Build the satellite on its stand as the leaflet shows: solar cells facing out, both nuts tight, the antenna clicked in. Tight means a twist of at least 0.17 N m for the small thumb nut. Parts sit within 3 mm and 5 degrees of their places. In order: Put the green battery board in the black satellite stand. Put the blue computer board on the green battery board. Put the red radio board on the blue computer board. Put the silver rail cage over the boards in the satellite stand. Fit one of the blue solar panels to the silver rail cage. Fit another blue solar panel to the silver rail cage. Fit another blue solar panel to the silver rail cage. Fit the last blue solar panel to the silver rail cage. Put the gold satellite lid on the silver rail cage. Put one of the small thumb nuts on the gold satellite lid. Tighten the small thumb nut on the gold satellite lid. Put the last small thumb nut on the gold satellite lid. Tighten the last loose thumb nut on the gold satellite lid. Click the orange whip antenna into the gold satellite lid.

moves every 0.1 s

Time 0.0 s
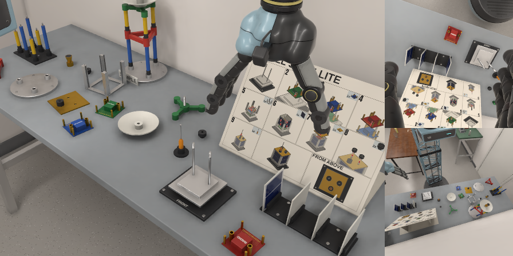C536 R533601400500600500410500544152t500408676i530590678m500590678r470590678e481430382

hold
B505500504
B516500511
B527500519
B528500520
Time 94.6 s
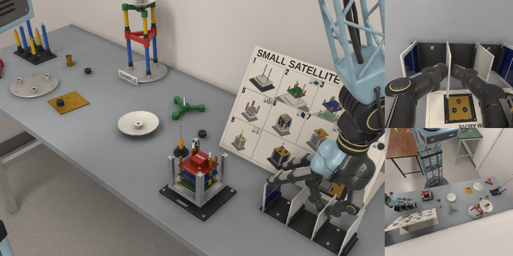C536 R573671411492600506425490565000t500487676i530623659m500510679r470624657e522503390

Rt500515492i500495504m500475486r500493506
Rt500518491i500491507m500473485r500493506
Ri500491507m500473485r500492506
R500499501i500492506r500492506
R500497501i500492505r500492506
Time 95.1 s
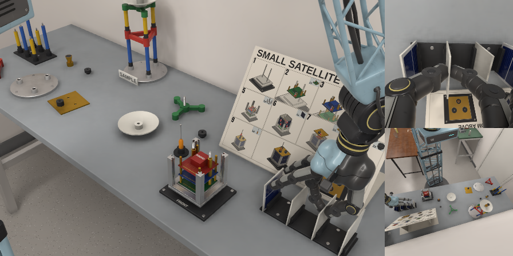C536 R573671411492600506425490565000t500489675i530612667m500509677r470613666e522503390

R500491500i500492505r500492505
R500486500i500493504r500492505
R500483500i500492504r500492505
R500483500i500493504r500492505
R501488500i500493503r500492504
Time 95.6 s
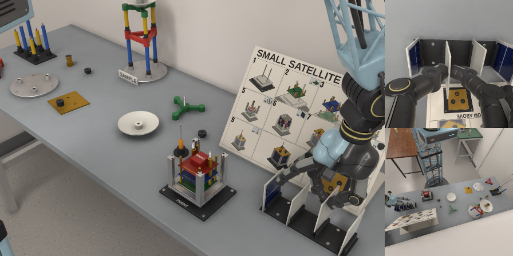C536 R573664411493600506425490565000t500489675i530601674m500509677r470602673e521497389

Ri500494503r500495502
hold
Ri500497501r500497501
hold
hold
R499485500
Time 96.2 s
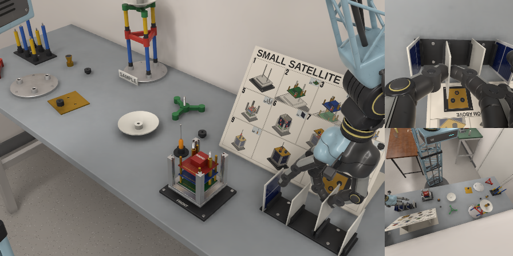C536 R573664411492600506425490565000t500489675i530594676m500509677r470595676e521496389

R498468501
R494454504
R486451508
R475454513
R464461518
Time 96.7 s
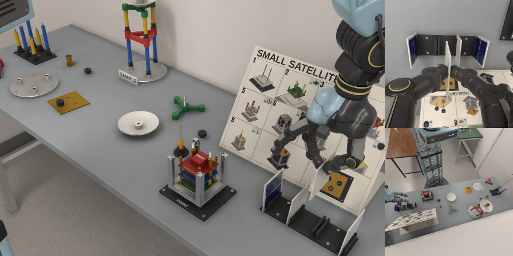C536 R565641415493600506425491565000t500489675i530595676m500509677r470595676e515475390

R456473522
R451483524500500500500
R449491525
R448494526e489478529
R447496526
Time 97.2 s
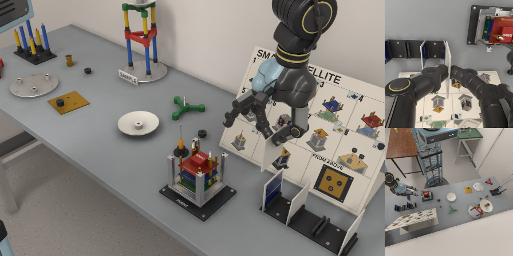C536 R539634428494600506425491565000t500489675i530595676m500509677r470595676e507458401

R448495526
R448496525
R448496526500500500500
R448496526
R449496527
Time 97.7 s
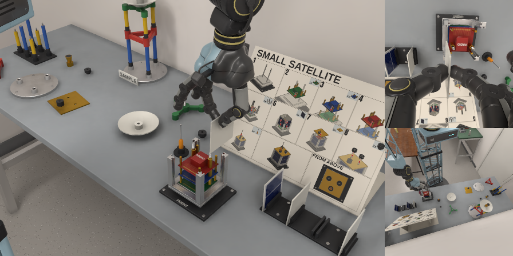C536 R512632441495600506425492565000t500489675i530595676m500509677r470595676e501450418

R448499526
R451504524
R463515518499499500500
R476524512
R489522506
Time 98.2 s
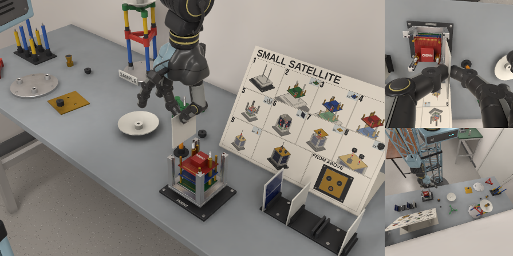C536 R493639450494600505424492565000t500489675i530595676m500509677r470595676e497453438

R497513501
R499505500
hold
hold
hold
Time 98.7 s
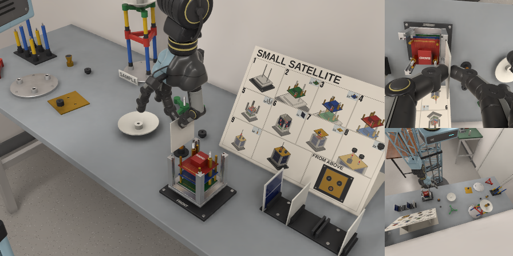C536 R493641450494600505424492565000t500489675i530595676m500509677r470595676e498456440

hold
R499502497503501498500
R499504496505501496500
R499505495504500497500
R499504498
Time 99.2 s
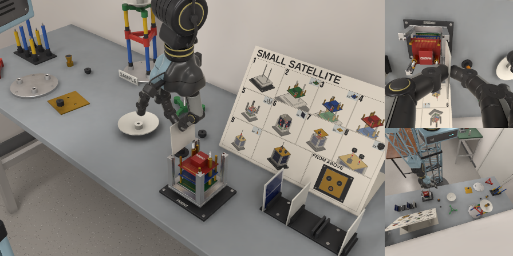C536 R492642449498599510424492565000t500489675i530595676m500509677r470595676e501458437

R499503500
R499502499
R500502499499500501500
R501503501498500502500
R501503502
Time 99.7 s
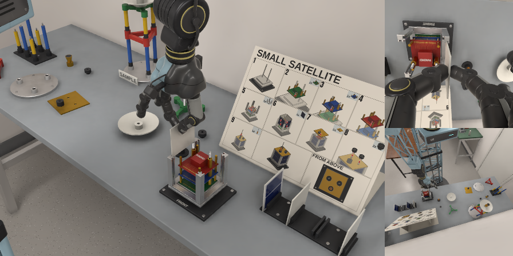C536 R492644449496600509424492565000t500489675i530595676m500509677r470595676e501459437

hold
hold
hold
R501512502499500501500
R502524502498500502500
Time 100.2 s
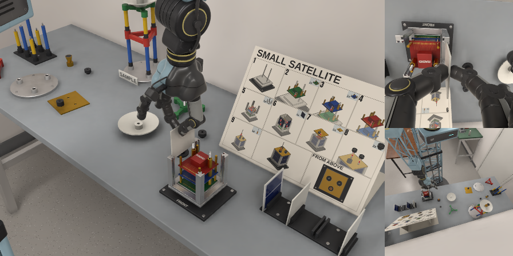C536 R492647450495600508424491565000t500489675i530595676m500509677r470595676e502461439

R502531502498500502500
R501530501
R499529500e511530507
R500527500e510528504
R500520500
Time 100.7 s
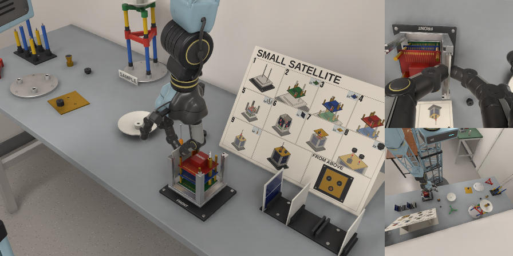C536 R493663450494600506424491565000t500489675i530595676m500509677r470595676e508477443

R500512500
hold
hold
R500501500
hold
Rt500513494m500479490
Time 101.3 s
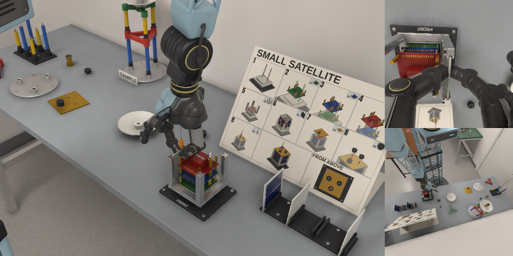C536 R493664450494600506424491565000t500489675i530595676m500509677r470595676e509480444

Rt500504498m500493497
Rt500499500m500500501
Rm500501500
Rt500499500
Rt500499500m500500499
Rt500497500m500502499
hold
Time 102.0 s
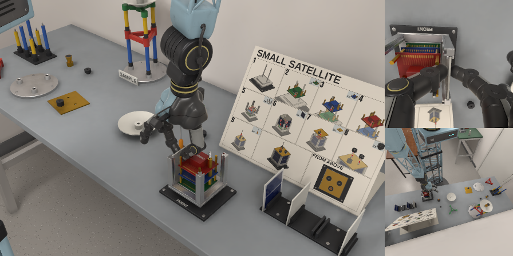C536 R493665450494600506424491565003t500486675i530595676m500512677r470595676e509481444

Rt500497500m500502500
Ri500510495m500502500r500510495
R500499500t500499500
R500496500
R500491500
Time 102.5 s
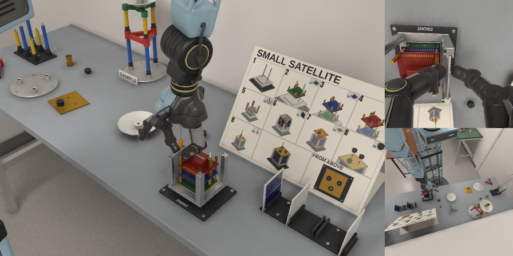C536 R493664450494600506424491565006t500484675i530604671m500514677r470604671e509480444

R500480500i500509494r500509494
R502468499t500497501i500515491m500503501r500514491
R512461495t500495501i500516489m500504501r500514490
R523464490i500511492r500512491
R538479485i500506495r500507494
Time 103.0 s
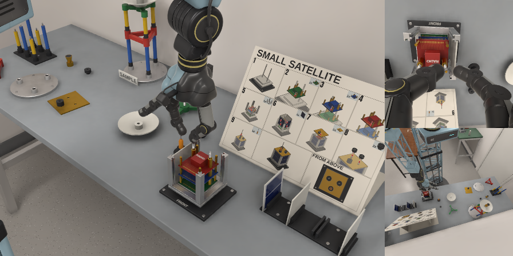C536 R499647447494600506424492565014t500480676i530618663m500517678r470621660e504464437

R548496482i500503497r500505496
R552506480500500501500i500505496m500501500
R552508480i500505496
R551507480i500505496r500501499
R551507481i500504496e512516469
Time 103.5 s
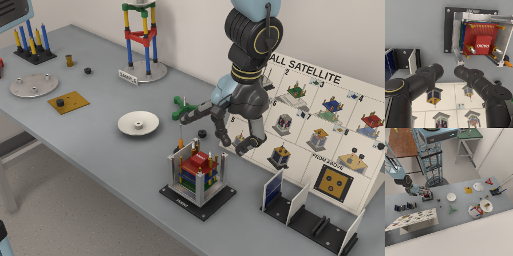C536 R526650438493600506424491564016t500479676i530624658m500518678r470624657e511468417

R551508481e511518472
R551509480500500500500i500502498e510519473
R551508479i500504496e510521473
R550508480e510524475
R546515481500501500500e510528480
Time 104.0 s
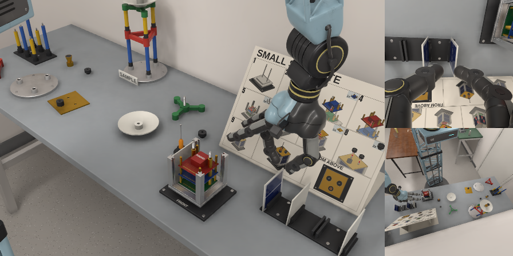C536 R553654427492600506424490564016t500479676i530622659m500518678r470625657e516478402

R539523484e510533485
R525526490i500503497e509532492
R511524496e507526498
R502514500i500503497e503512502
R499505501e501504502
